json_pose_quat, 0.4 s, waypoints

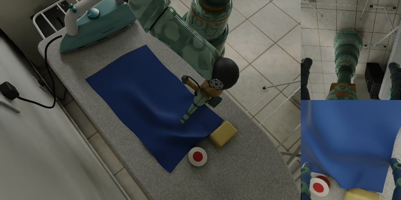R 303 -435 945, -4 -22 -98, -26 95 -20, 83, tips 0 -50 96, 0 49 97. L 357 -25 1234, 0 0 -100, 0 -100 0, 83, tips 0 50 96, 0 -49 97. Camera 383 -651 1533, -27 23 -94, 63 77 1
{"right": {"position": [0.303, -0.435, 0.945], "rotation": [0.036, 0.126, -0.986, 0.105], "gripper": 0.083, "thumb": [0.000, -0.050, 0.096], "index": [0.000, 0.049, 0.097]}, "left": {"position": [0.357, -0.025, 1.234], "rotation": [0.001, -1.000, 0.000, 0.001], "gripper": 0.083, "thumb": [0.000, 0.050, 0.096], "index": [0.000, -0.049, 0.097]}}

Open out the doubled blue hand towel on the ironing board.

{"right": {"position": [0.157, -0.475, 0.932], "rotation": [0.074, 0.071, -0.992, 0.067], "thumb": [0.000, -0.049, 0.096], "index": [0.000, 0.050, 0.097]}, "left": {"position": [0.357, -0.026, 1.234]}}
